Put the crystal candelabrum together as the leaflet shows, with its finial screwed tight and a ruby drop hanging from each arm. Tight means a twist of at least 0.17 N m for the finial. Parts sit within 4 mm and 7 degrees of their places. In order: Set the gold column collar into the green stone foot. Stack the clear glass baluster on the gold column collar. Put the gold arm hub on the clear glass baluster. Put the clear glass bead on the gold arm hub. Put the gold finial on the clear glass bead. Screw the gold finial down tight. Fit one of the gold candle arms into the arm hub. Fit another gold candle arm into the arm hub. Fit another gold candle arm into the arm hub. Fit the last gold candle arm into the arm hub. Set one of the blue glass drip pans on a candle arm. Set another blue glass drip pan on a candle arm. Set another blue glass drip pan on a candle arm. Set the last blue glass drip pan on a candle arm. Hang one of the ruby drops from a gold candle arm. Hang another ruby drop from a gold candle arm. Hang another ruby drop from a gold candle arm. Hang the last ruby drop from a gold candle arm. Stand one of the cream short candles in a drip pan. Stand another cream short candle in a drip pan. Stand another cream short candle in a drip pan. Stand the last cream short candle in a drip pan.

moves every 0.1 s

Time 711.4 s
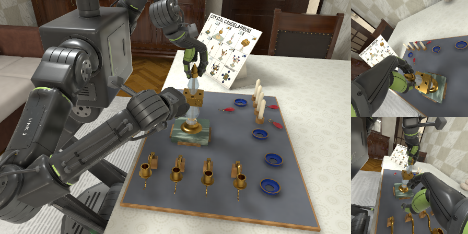C533 R493602407486585550558466574053t515513624i524580626m506581625r490540566l479539560e425604338 L516592454501600499420500440021t515472625i524436625m507437626r490459566l479461560e494508505

Lt500501500i500504500m499500500
Li500504500m500499499
Li500502500
Lt500492498i499502499m500505499l500500499
Lt501488497i499504498m500507498r500500497l500500497
Lt501490498m500506499
L499501501500504500500t501489497i499505499m499506498r500500497l501500497
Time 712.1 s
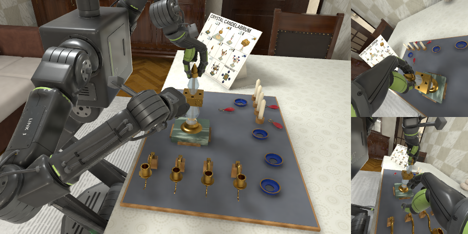C533 R493602407486585550558466574053t515513624i524580626m506581625r490540566l479539560e425604338 L516592454501600499419500441018t515471624i524438625m507438625r490460563l479461557e494508505

L499501501500512500500t500488497m499507498r500500497l501499498
L500501501500522501500l501500498
L500501501500532501500i499506498r500500497l500500498
L499501501499538500500l500500498
L499501501499539500500m500507497r500500497l500500498e507505540
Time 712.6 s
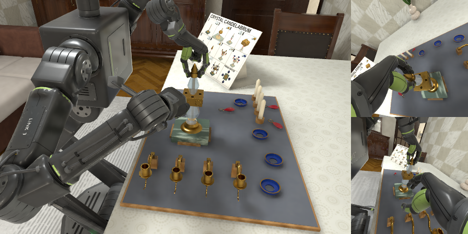C533 R494602407486585550558466574053t515513624i524580626m506581625r490540566l479539560e425604338 L516592454499600499401499490018t516471624i524438625m506438626r491460559l479460554e498509517

L499501501500539500500t500488497l500499498
L499501501500539500500t500486496i499507498m500508497r499499498
L500501501499539500500t500484495m500509496l500499499e510519545
L500501501499539500500i499508498l500499499
L499501501500539500500t499486496i499506498m500508497r500499499
